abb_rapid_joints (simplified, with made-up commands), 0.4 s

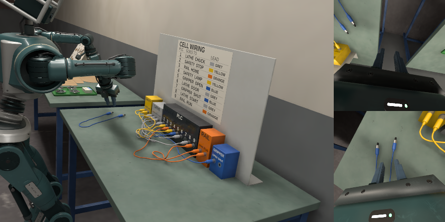R joints 95 9 -106 104 -116 57 62, 435 102 95, 37 34 -87, 69 -72 1, 28. L joints 132 80 -125 116 88 -78 -145, 433 379 195, 32 -1 -95, 0 100 0, 28. Torso joints 411. Base. Camera -95 -1411 572, 48 83 -29, 88 -47 11
T_ROB_R: MoveAbsJ [95.1,8.8,-106.0,103.6,-115.9,57.4,61.6], v10, fine, tool0;
T_ROB_R: g_MoveTo 27.9;
T_ROB_L: MoveAbsJ [132.0,80.4,-124.9,116.4,88.4,-77.6,-145.3], v10, fine, tool0;
T_ROB_L: g_MoveTo 27.7;
Set_torso [410.6];
Set_base [0.0,0.0,0.0];

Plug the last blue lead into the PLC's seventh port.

T_ROB_R: MoveAbsJ [91.2,1.3,-106.2,92.5,-120.3,64.5,77.1], v150, fine, tool0;
